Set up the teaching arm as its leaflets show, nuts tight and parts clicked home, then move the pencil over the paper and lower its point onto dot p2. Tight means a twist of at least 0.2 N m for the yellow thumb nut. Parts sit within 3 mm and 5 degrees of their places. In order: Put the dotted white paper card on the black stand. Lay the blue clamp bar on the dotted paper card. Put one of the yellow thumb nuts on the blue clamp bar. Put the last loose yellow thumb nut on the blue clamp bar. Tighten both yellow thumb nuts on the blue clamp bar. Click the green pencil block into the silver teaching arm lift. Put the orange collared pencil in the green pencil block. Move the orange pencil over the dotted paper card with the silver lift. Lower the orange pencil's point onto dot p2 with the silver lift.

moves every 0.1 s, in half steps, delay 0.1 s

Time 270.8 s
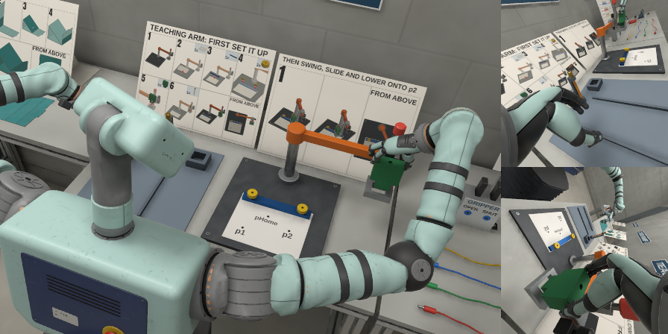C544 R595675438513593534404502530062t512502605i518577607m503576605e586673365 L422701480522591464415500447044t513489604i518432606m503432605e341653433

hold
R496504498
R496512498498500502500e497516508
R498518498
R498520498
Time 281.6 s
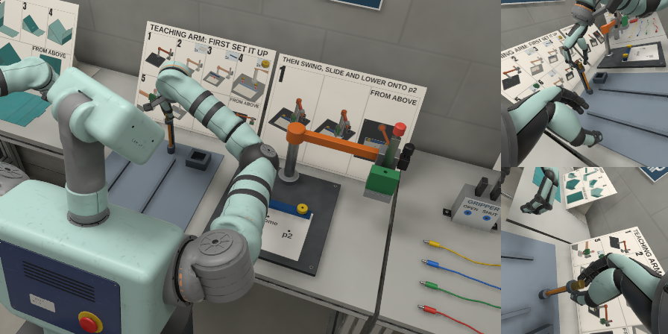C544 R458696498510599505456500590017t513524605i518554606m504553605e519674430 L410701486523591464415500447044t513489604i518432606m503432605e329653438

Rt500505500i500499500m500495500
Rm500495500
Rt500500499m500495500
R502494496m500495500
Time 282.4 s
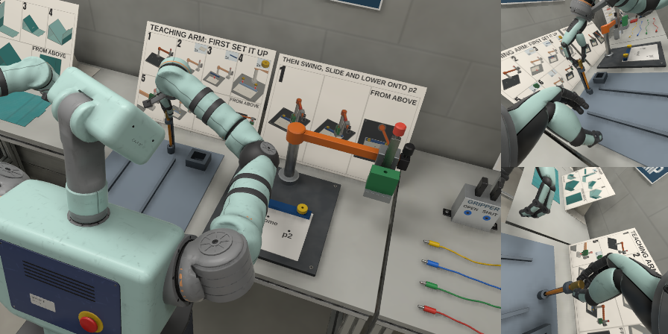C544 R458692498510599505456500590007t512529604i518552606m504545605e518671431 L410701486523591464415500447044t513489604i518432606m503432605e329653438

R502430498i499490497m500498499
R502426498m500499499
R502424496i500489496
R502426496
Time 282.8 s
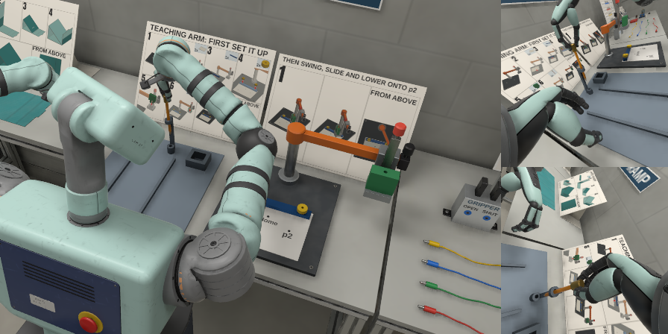C544 R458678498510599505456500590004t512531604i518553606m503544604e516662431 L410701486523591464415500447044t513489604i518432606m503432605e329653438

R502434498
R502444496
R502468496t504511496
R502488498502502500500
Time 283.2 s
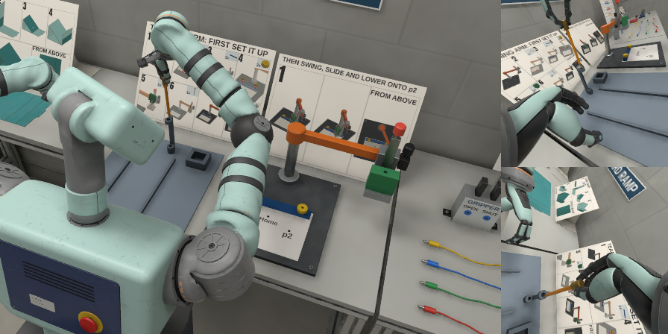C544 R458664498510599505456500590004t511531604i519552606m503544604e513653431 L410701486523591464415500447044t513489604i518432606m503432605e329653438

hold
hold
hold
R521490474m500501501
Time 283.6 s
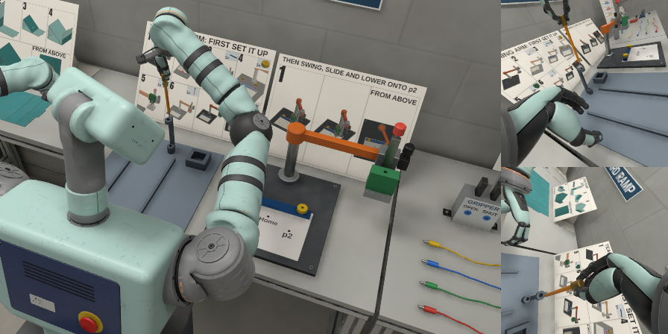C544 R458663498511599506457499590004t512531604i519552606m503543604e513652431 L410701486523591464415500447044t513489604i518432606m503432605e329653439

R545484449
R563478433
R572474424t504510497m500499499
R576474423
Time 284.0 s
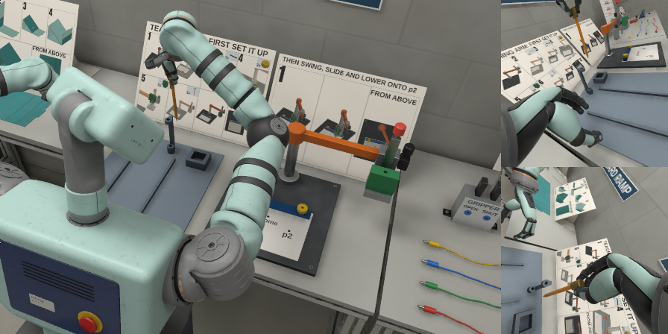C544 R466660490511599507457499590004t512531604i519552606m503544605e525652428 L410701486523591464415500447044t513489604i518432606m503432605e329653438

R581474429
R588478438e577500454
R593478444496500500500e573504450
R599482451e569506446
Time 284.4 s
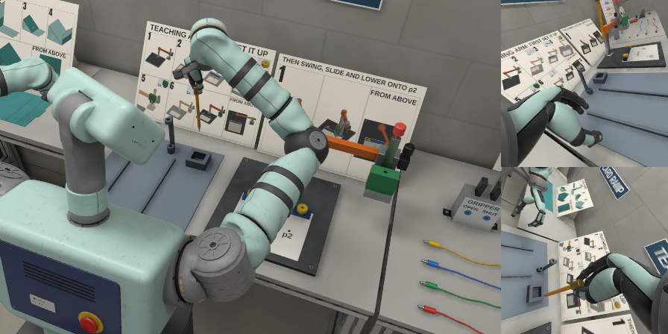C544 R483656475510599507457498590004t512531604i519552606m503543604e543651418 L410701486523591464415500447044t513489604i518432606m503432605e329653438

R602482455e564506443
R602482457498502502500e560510439
R600482459
R602482461
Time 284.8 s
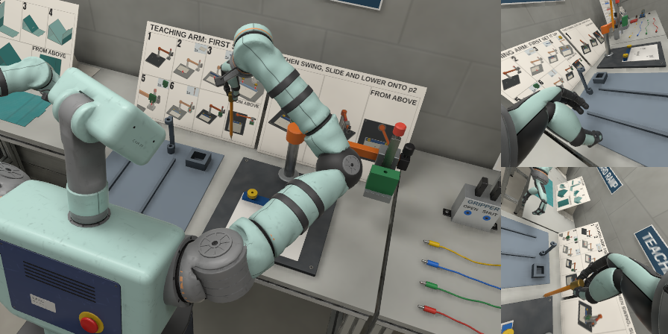C544 R505652465509599506457498590004t512531604i519552606m503543604e558653405 L410701486523591464415500447044t513489604i518432606m503432605e329653438

R602484461498500500500t504511496
R602484459498502502500e536508440
R602484459e530508442
R602484461e524502445
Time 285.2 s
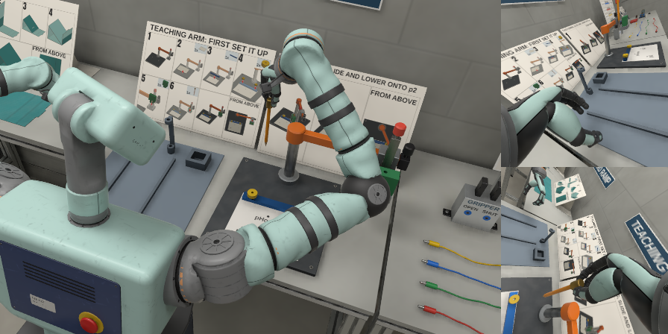C544 R527649456508600506458498591004t513531604i519552606m503543604e568654390 L410701486523591464415500447044t513489604i518432606m503432605e329653438

R602482461498502500500e520500446
R602484461e515500454
R603486463
R603490465
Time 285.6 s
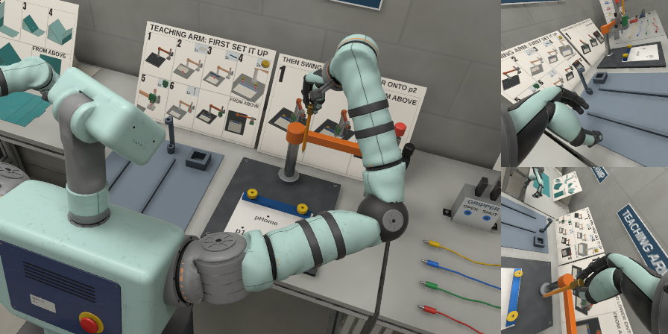C544 R550646448507600505459498591004t513531604i519552606m503543604e573655378 L411701486523591464415500447044t513489604i518432606m503432605e329653438

R603492469
R605492471
R606494473
R604498477e497496512
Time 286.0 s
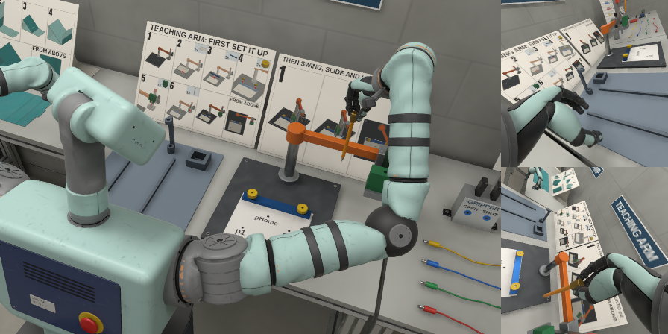C544 R572645442507600505459498591004t513531604i519552606m503543604e574654370 L411701486523591464415500447044t513489604i518432606m503432605e329653439

R600500479
R579504488
R554508494
R528506497500502498500
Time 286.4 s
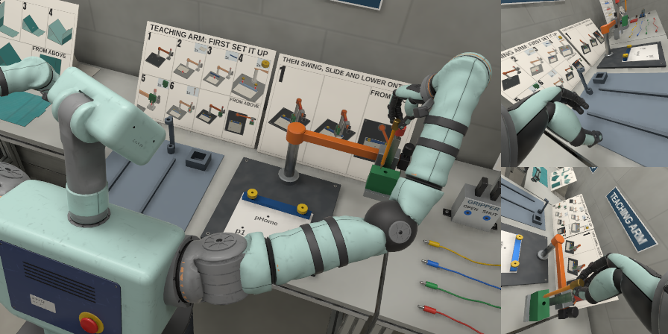C544 R593645438506600505459498591004t513531604i519552606m503543604e574652373 L411701486523591464415500447044t513489604i518432606m503432605e329653439

hold
hold
hold
hold
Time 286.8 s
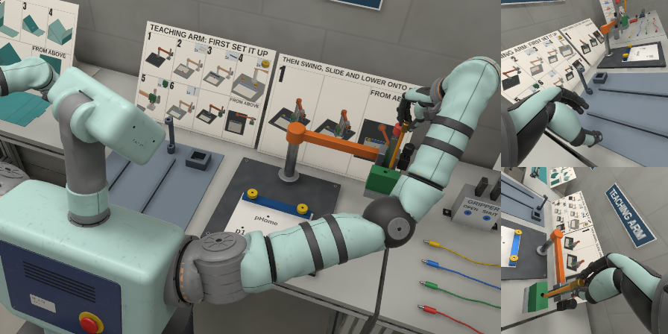C544 R597647438507600505459498591004t513531604i519552606m503543604e573652374 L411701486523591464415500447044t513489604i518432606m503432605e329653439

hold
hold
R496498498
hold
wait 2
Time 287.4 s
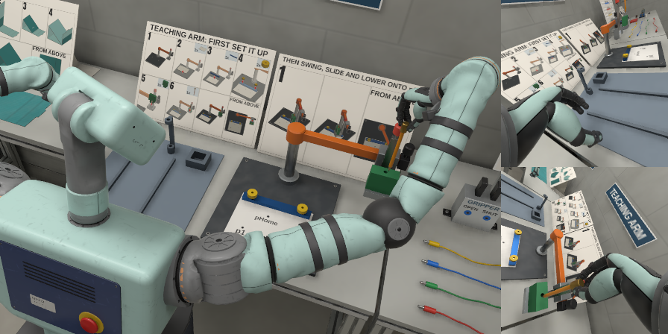C544 R597647438507600505459499591004t513531604i519552606m503543604e573652374 L411701486523591464415500447044t513489604i518432606m503432605e329653439

R498502498502500500500
R498508500504500502500
R500514500
R500516498
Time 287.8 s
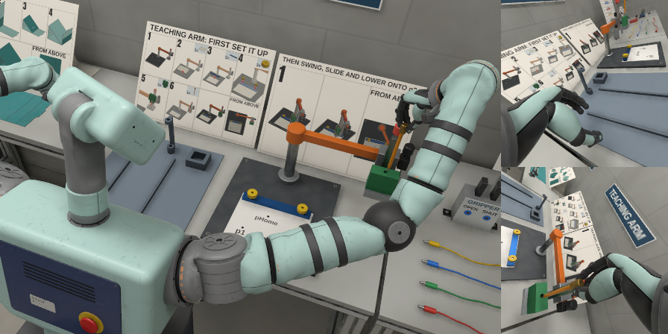C544 R597648438506600506460497591004t513531604i519552606m503543604e574653373 L411701486523591464415500447044t513489604i518432606m503432605e329653439

R498516498
R498514498
R498508496
R498500496
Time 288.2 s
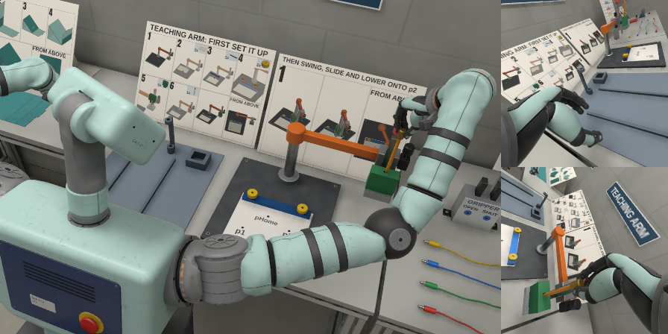C544 R597652438506600506460497591004t513531604i519552606m503543604e575656371 L411701486523591464415500447044t513489604i518432606m503432605e329653439

hold
hold
hold
R498514498500488500500
R498532498502478500500
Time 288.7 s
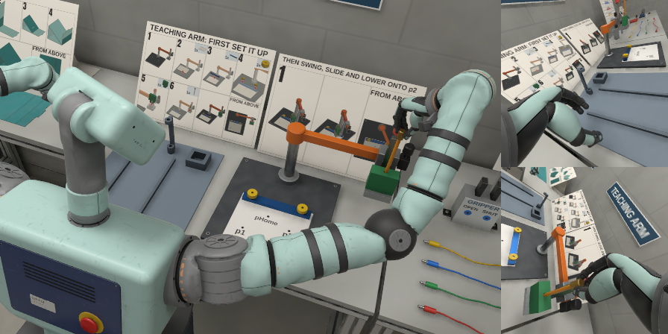C544 R597653438506600507458497591004t513531604i519552606m503543604e575657371 L411701486523591464415500447044t513489604i518432606m503432605e329653439

R498540498502474500500
R498540498500474500500
R498538498498474500500
R498538498500476500500
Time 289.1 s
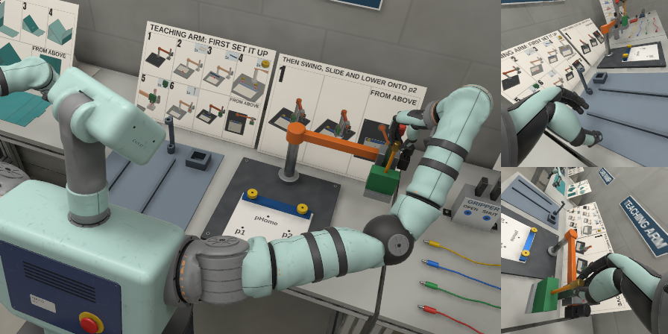C544 R597662438505600508441496581004t513531604i519552606m503543604e575661371 L411701486523591464415500447044t513489604i518432606m503432605e329653439

R498542498500482500500
R498548496500488500500
R500546496500492500500e500536504
R500540498
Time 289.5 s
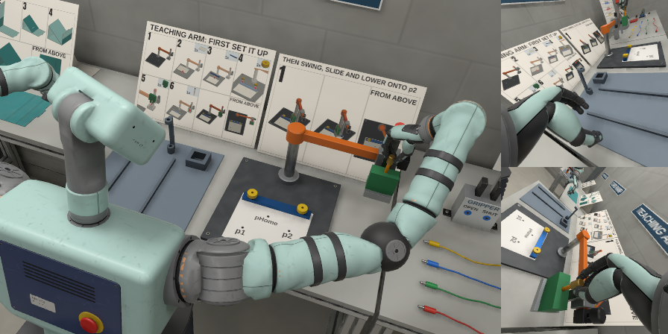C544 R596673438503600509431496573004t513531604i519553606m503543604e575667371 L411701486523591464415500447044t513489604i518432606m503432605e329653439

R498530498
R500516496
R500510496
R498508498
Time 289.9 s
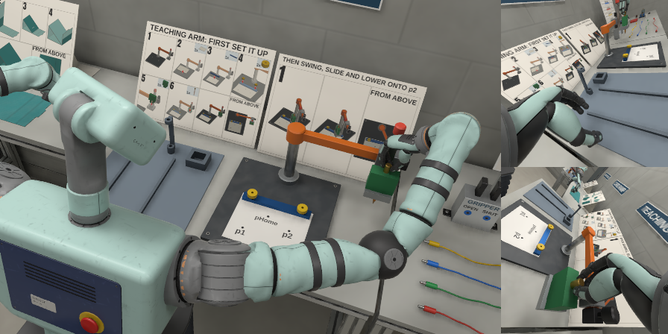C544 R597679439503600509431496572004t514531604i519553606m503543604e575672371 L411701486523591464415500447044t513489604i518432606m503432605e329653438

R500504498
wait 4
R500500496t504508497i498490497
R500498496t503506499i498491498m500501501
Rt503505499i499492498
Rt502504499
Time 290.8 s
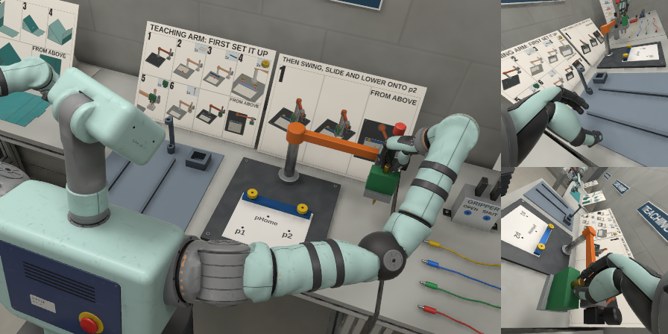C544 R596679439503600509431496572005t513531604i518554606m503544604e575673371 L411701486523591464415500447044t513489604i518432606m503432605e329653439

R500496498i500492498m500501500
hold
R500494496t502504499
Ri499493498
R500494496
hold
Rt501503499
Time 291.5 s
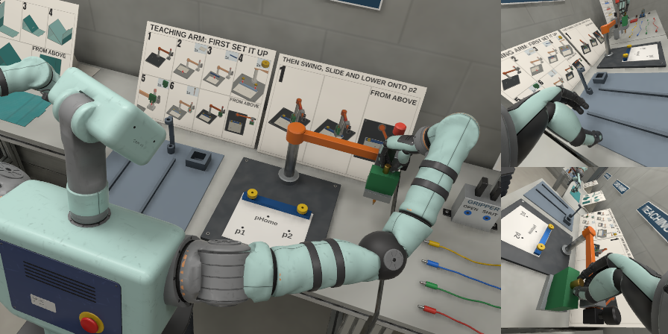C544 R596679439503600509431496572006t513531604i517554606m503545604e575673371 L411701486523591464415500447044t513489604i518432606m503432605e329653438

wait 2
R500492498t501502499i500496499
Rt500501500i501500500
R500492496t500499500i500501500m500501500
R500490496
R498474496502498498500t500498500i499501500m500502500
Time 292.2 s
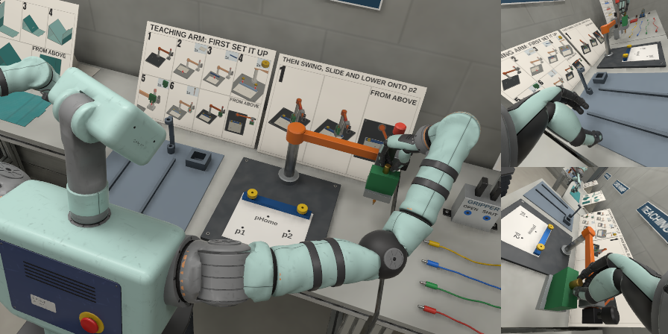C544 R597678439503600509431496572007t513530604i518555607m503545604e575672371 L411701486523591464415500447044t513489604i518432606m503432605e329653438

R495456494506496495500t500499500i500499500m500501500
R494450497511490489500t500494500i500504499m500507500
R492454499516486484500t500497500i500500499m500505501
R492456501518484484500t500492500i500504499m500510501
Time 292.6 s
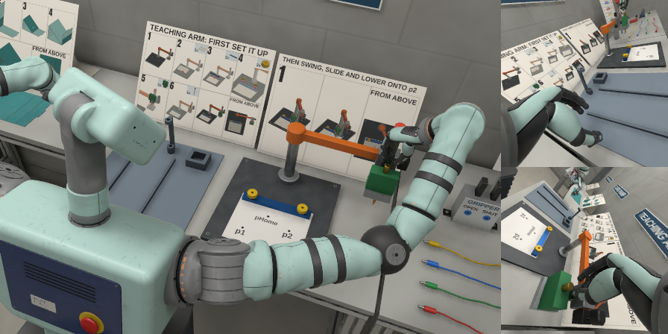C544 R596671438507599513428496569010t513528604i518556607m503547604e575668371 L411701486523591464415500447044t513489604i518432606m503432605e329653439

R492458501518482482500t500497500i500500499m500505501
R492458501518482482500t500493500i500505499m500509500
R492458501518482482500t500498500i500501500m500503500
R494462499518484484500t500493500i500506500m500507500e498500514
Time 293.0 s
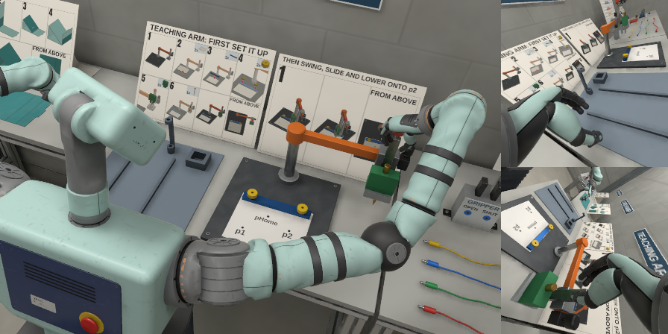C544 R595662440518594528419498559022t513522604i518558605m503556605e575666372 L411701486523591464415500447044t513489604i518432606m503432605e329653439

R494468499517486486500t500489500i500510500m500511500e498502516
R496480500509492493500t500489500
Ri500506500
Rm500503500
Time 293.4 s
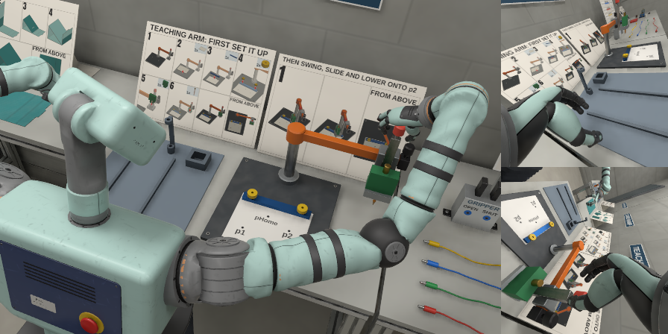C544 R594655440523588540413500550042t513513604i518568605m503567605e575666373 L411701486523591464415500447044t513489604i518432606m503432605e329653439

hold
hold
hold
R508504515
R516510533500500498500
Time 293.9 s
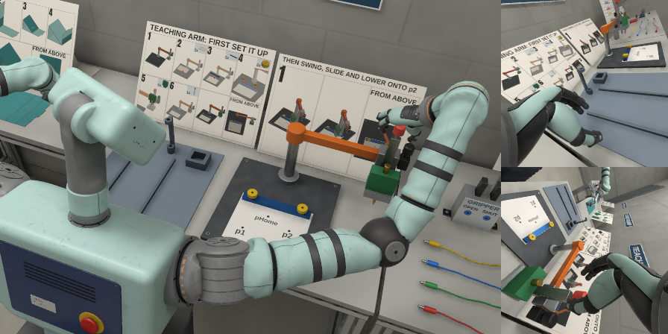C544 R595655441523588540414500550048t513509604i518570605m503570605e575666373 L411701486523591464415500447044t513489604i518432606m503432605e329653439

R516510535
R513508529
R507504513
hold
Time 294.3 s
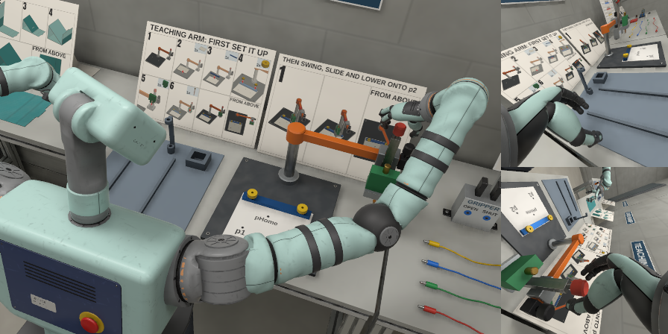C544 R598658448523589540413500550048t513509604i518570605m503570605e573665381 L411701486523591464415500447044t513489604i518432606m503432605e329653439

R498496496
hold
hold
Rt500504500i500497500m500497500
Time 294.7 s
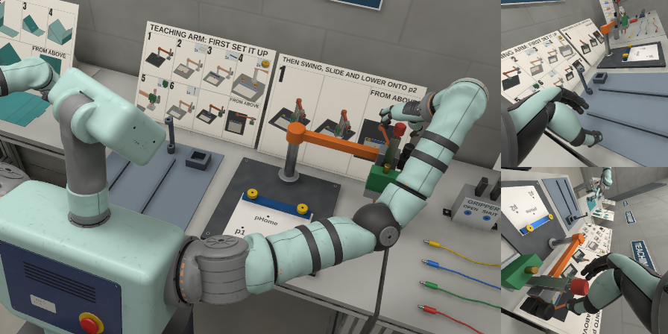C544 R598658448524588540413501550048t513509604i518570605m503570605e573665381 L411701486523591464415500447044t513489604i518432606m503432605e329653438

Rt500506500i500495500m500495500
Ri500495500m500495500
Rt500505500i500495500m500495500
Rt500504500i500495500m500495500
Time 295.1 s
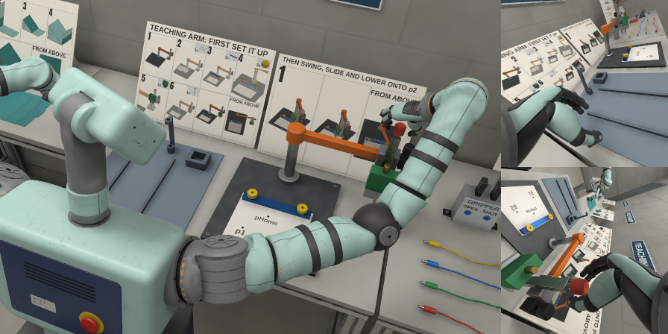C544 R598658448524588540413501550038t513514604i518565605m503565605e573665381 L411701486523591464415500447044t513489604i518432606m503432605e329653438

Rt500504500i500495500m500495500
Rt500504500i500495500m500495500
Rt500504500i500495500m500495500
Rt500504500i500495500m500495500
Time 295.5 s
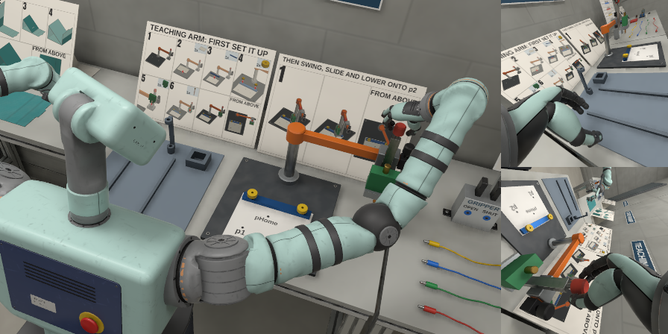C544 R598658448524588540413501550028t513519604i518559605m503559605e573665381 L411701486523591464415500447044t513489604i518432606m503432605e329653438

Rt499504500i500495500m500495500
Rt499504500i500499500m500495500
Rt499500500m500495500
Rt500506499i500495499m500498499
Rt501516495i500488496m500496497
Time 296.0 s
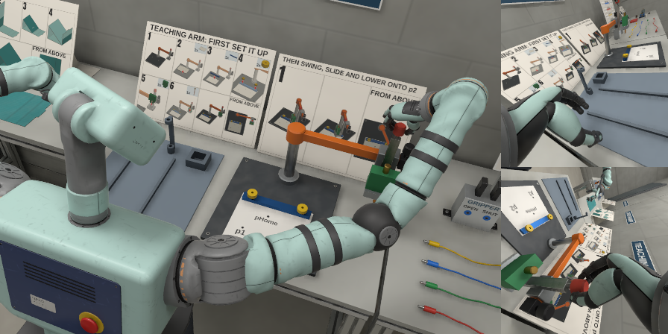C544 R598658448524588540413501550021t513522605i518556605m503554606e573665381 L411701486523591464415500447044t513489604i518432606m503432605e329653438

Rt502524492i499484495m500493497
Rm500493497
Ri499485495m501492497
hold
R498496496t503522492
R490496483500508500500i499484495
R480496466500518500500
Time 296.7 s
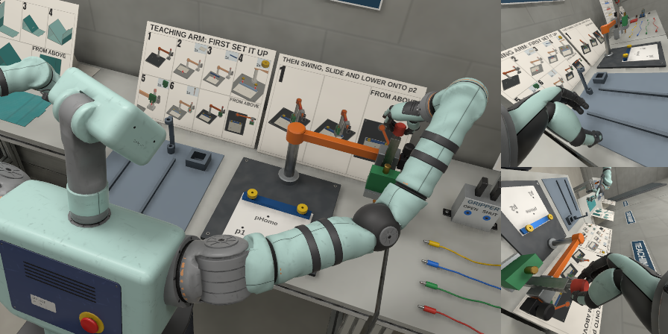C544 R598658448524588540414501551018t513523604i518555605m504554605e573665381 L411701486523591464415500447044t513489604i518432606m503432605e329653439

R471496451502524500500t503525490i499483494m500491496
R464496446502528500500e512536442
R458496446500530500500e508530443
R454496449498530502500t504525490i499482493e506520441
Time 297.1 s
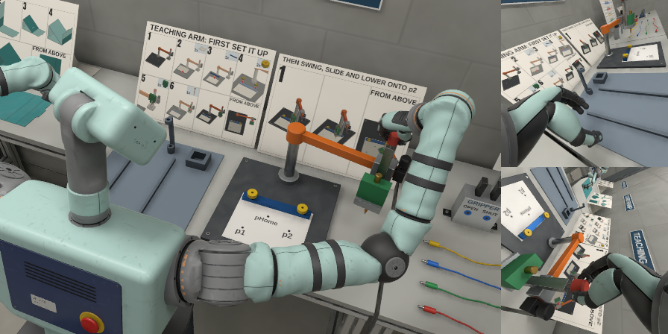C544 R592658438532588535426501567018t512523604i518555605m503554605e576672369 L411701486523591464415500447044t513489604i518432606m503432605e329653438

R451496451498530502500e504512443
R447496453500530502500e502506447
R445496458500530502500e501500452
R443496460498530500500e500490458
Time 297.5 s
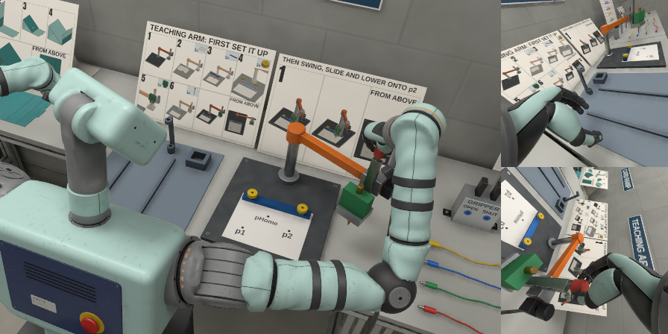C544 R581658427539588527444500583018t512523604i518555605m503554605e577676356 L411701486523591464415500447044t513489604i518432606m503432605e329653439

R442496464498530500500
R440496468500532502500
R437498471500532502500
R435496475498530500500
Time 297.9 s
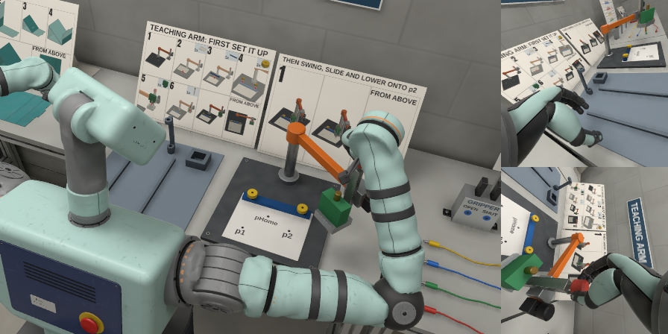C544 R569658420545588517466500594018t512523604i518554605m503554605e576672346 L411701486523591464415500447044t513489604i518432606m503432605e329653439

R438496484498528502500
R441496496500524502500
R456496517500514500500
R472496535500506502500
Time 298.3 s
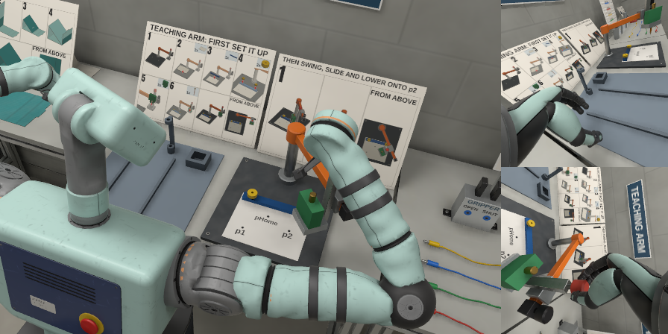C544 R556658418547588507485501599018t513522604i518554605m503553605e575659341 L411701485522591464415500447044t513489604i518432606m503432605e329653439

R482496542t504527489i499485494m501492497
R484496542
R486496538
R487496534
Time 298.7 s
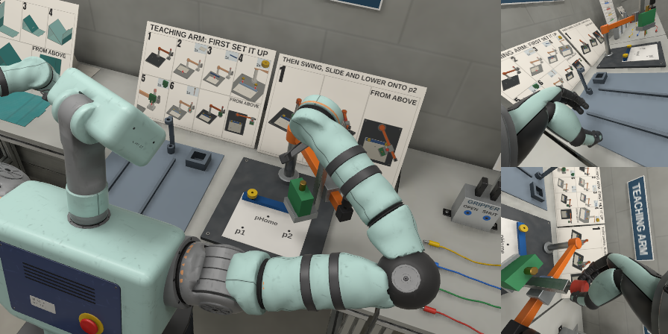C544 R553658427547588505487501599018t513522604i517553605m504552605e570641340 L411701486522591464415500447044t513489604i518432606m503432605e329653439

R492496521
hold
hold
hold
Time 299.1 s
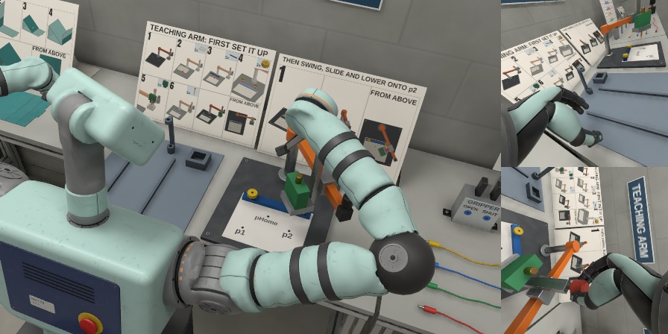C544 R551658431547588506486501599018t513522604i517553605m504553605e564631339 L411701486523591464415500447044t513489604i518432606m503432605e329653439

hold
R500494498t502514496i500492498m500496498
Rt500499500i500499500m500499500
Ri500501500m500501500
R500494496t500499500i500502500m500502500
Rt500499500i500502500m500503500
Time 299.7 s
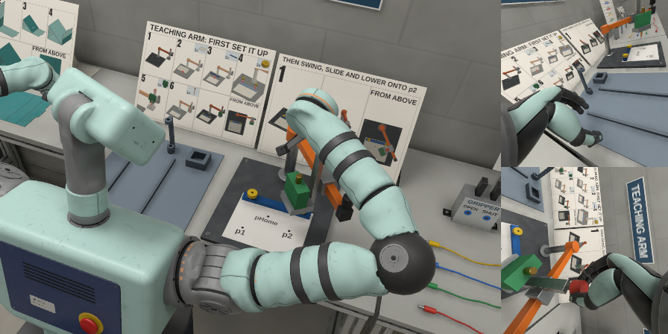C544 R551658431546588506486500599022t513519605i517554605m504553605e564631339 L411701486523591464415500447044t513489604i518432606m503432605e329653439

R500494496t500498500i500503500m500503500
R498482496t500494500i500507500m500508500
R500468496t500499500i500503500m500503500
R502468496500500504500t500501500i500501500m500502500
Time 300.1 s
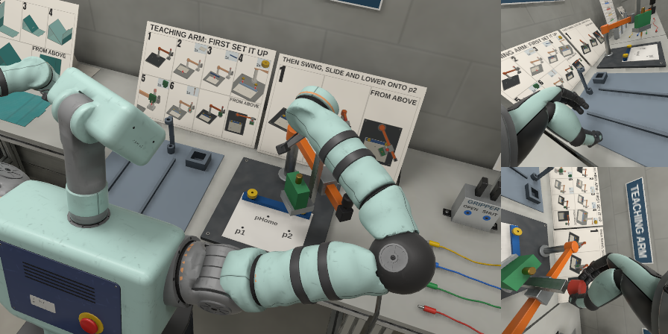C544 R551656431546588506486500599028t513517605i517558605m504557605e564630339 L411701486523591464415500447044t513489604i518432606m503432605e329653439

R502474496499500512500t500505500i500498500m500497500
R504482496498500520500t500507500i500496500m500495500
R506490495497500525500m500495500
R504494496497500525500t499505500i500496500m500495500
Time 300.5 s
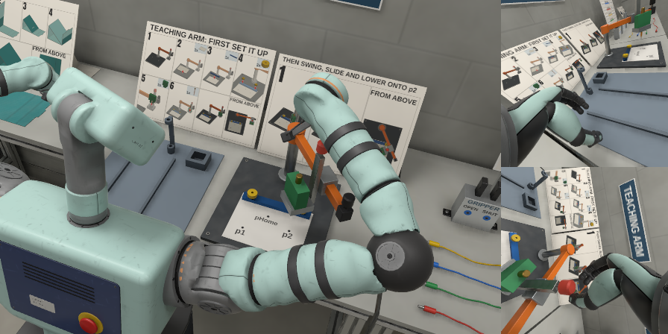C544 R551651431539592506486500599025t513520605i517558605m504557605e563629338 L410701486523591464415500447044t513489604i518432606m503432605e329653439

R504496496496500521500t499505500i500496500m500495500
Ri500496500m500495500
Rt500505500i500496500m500495500
Rt500505500i500496500m500495500
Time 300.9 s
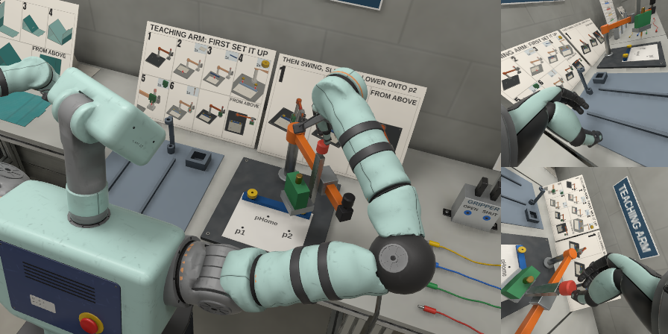C544 R552651430525597503486500599014t512526605i517553605m504551605e564630339 L411701486523591464415500447044t513489604i518432606m503432605e329653439

Rt500505500i500496500m500495500
R500504496500500502500t500505500i500496500m500495500
R500510496t500505500i500496500m500495500
R500516498t500505500i500495500
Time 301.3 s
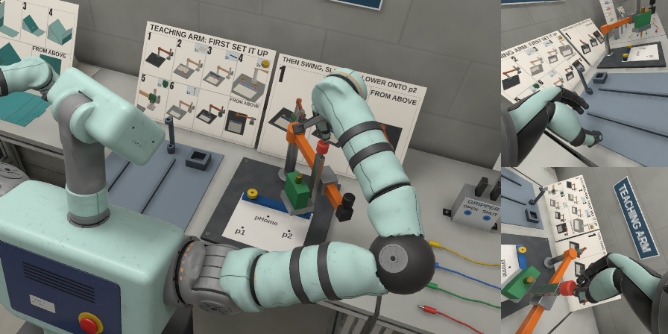C544 R551651430524597503486500599004t513531605i517549605m504546605e564631339 L411701486523591464415500447044t513489604i518432606m503432605e329653439

R500520496t500505500i500495500
R502528496i500495500
R504532496t500504499i500497499m500498499
R504532496t501507498i500496498m500497499
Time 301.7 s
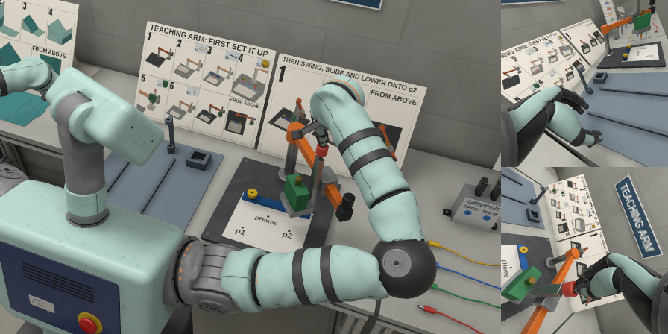C544 R551655430524597504486500599000t513535605i517545606m504543606e566634339 L410701486523591464415500447044t513489604i518432606m503432605e329653439

R504530496t501509497i500494498
R504530496t501510496i500493497m500497498
R502530496
R501530494t501507498i499494498m500498499
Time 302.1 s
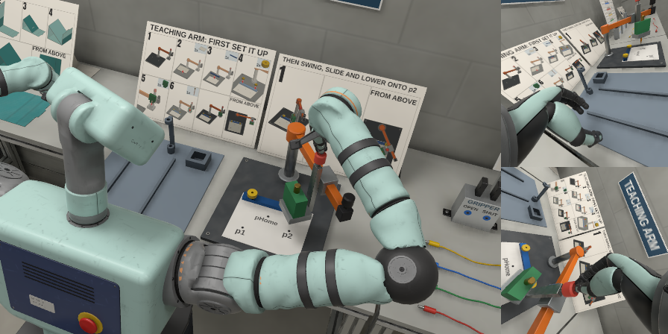C544 R551661430524597504486500599000t513538604i518545606m503542605e569639340 L410701486523591464415500447044t513489604i518432606m503432605e329653439

R501528494t501509496i499493497m500497498
R502518496t501510496
R504508496t501508497i500494498m501497499
Rt501510496i500492497m501497499
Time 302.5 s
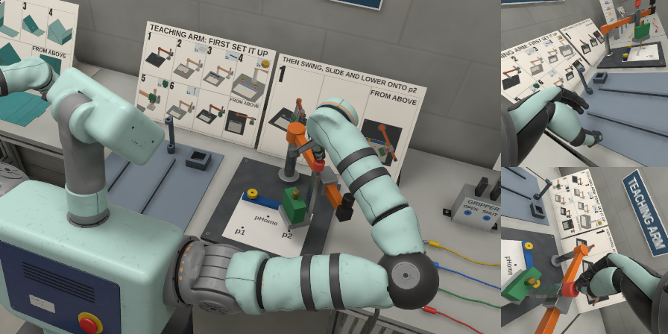C544 R551666430524597504486500599000t512538604i518545605m503541605e571644340 L410701486523591464415500447044t513489604i518432606m503432605e329653439

Ri499492497
Rt501509496i499493497
hold
Ri499492497
Rt501510496
hold
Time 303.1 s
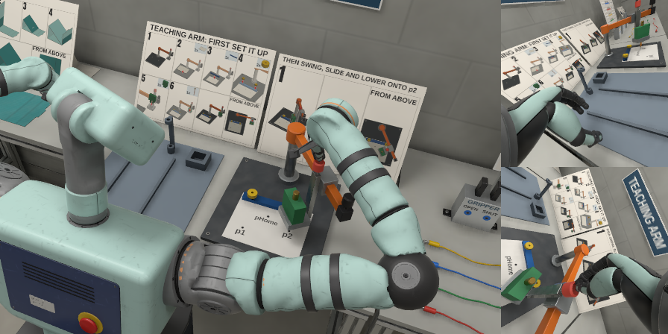C544 R551666430524597503486500599000t513539604i518545606m504541605e571644340 L410701486523591464415500447044t513489604i518432606m503432605e329653439

hold
R504506496
R504508496
hold
R504504496
hold
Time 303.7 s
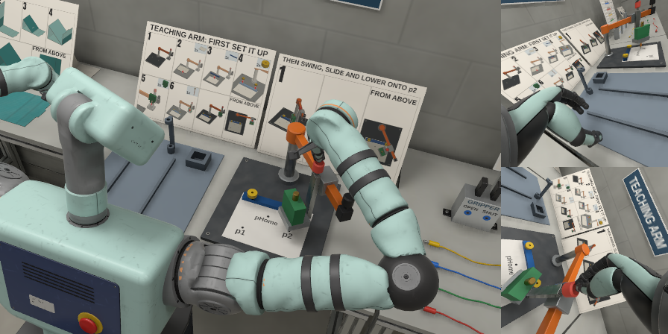C544 R551667430524597504486500599000t512539604i518545606m504541605e571645340 L410701486523591464415500447044t513489604i518432606m503432605e329653439

hold
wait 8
R502486496t501508497i500493497
R497468494500502498500
R477454492501500490500t501502499i500499499m500503500
